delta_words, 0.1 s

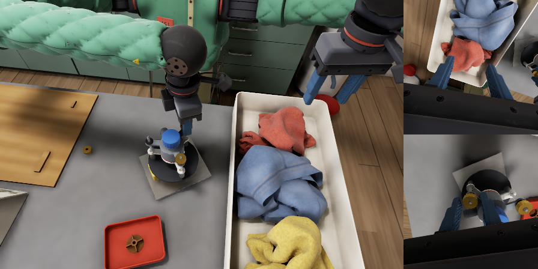R -25 487 370, 0 100 0, 31 0 -95, 33. L 245 338 328, 0 100 1, -100 0 -6, 56. Base. Camera 1470, 3 82 57, 100 -3 0

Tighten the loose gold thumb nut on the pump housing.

R right 1 ccw 28 L right 0 B500500500
